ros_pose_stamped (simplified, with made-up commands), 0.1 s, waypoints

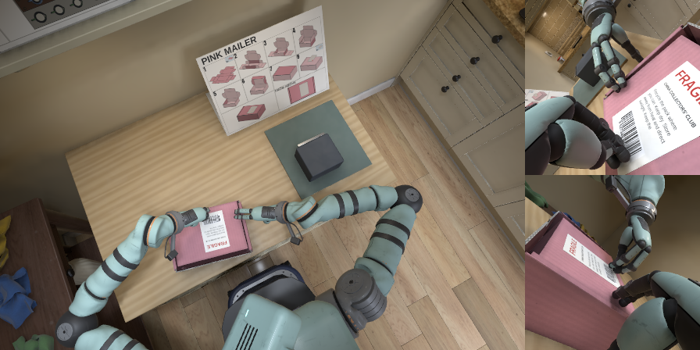R 403 -84 936, 18 35 -92, 53 76 38, 81, tips 13 -10 103, 18 89 104, 4 89 105. L 468 48 953, 6 -12 -99, -7 99 -12, 0, tips 11 -51 99, 17 -33 100, 4 -36 101. Base. Camera 262 -54 1940, 24 -12 -96, -45 -89 0
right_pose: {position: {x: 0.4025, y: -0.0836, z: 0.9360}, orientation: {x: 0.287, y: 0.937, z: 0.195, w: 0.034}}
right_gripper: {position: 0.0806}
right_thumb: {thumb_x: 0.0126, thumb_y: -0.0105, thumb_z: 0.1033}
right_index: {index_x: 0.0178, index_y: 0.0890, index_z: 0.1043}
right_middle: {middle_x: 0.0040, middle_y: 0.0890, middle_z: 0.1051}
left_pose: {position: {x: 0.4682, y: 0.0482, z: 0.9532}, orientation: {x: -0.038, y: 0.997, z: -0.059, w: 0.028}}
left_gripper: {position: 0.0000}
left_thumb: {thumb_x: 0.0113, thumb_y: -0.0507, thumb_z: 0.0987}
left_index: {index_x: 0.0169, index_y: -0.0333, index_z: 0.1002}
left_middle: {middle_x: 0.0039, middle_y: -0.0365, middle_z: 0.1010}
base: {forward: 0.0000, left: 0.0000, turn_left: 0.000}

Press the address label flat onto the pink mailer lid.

right_pose: {position: {x: 0.4022, y: -0.0842, z: 0.9334}, orientation: {x: 0.288, y: 0.938, z: 0.189, w: 0.030}}
right_gripper: {position: 0.0718}
right_thumb: {thumb_x: 0.0128, thumb_y: -0.0102, thumb_z: 0.1035}
right_index: {index_x: 0.0178, index_y: 0.0888, index_z: 0.1043}
right_middle: {middle_x: 0.0045, middle_y: 0.0782, middle_z: 0.1063}
left_pose: {position: {x: 0.4697, y: 0.0352, z: 0.9497}, orientation: {x: -0.038, y: 0.997, z: -0.060, w: 0.031}}
left_gripper: {position: 0.0004}
left_thumb: {thumb_x: 0.0182, thumb_y: -0.0726, thumb_z: 0.0811}
left_index: {index_x: 0.0151, index_y: -0.0195, index_z: 0.0918}
left_middle: {middle_x: 0.0047, middle_y: -0.0300, middle_z: 0.0967}
base: {forward: 0.0000, left: 0.0001, turn_left: 0.000}
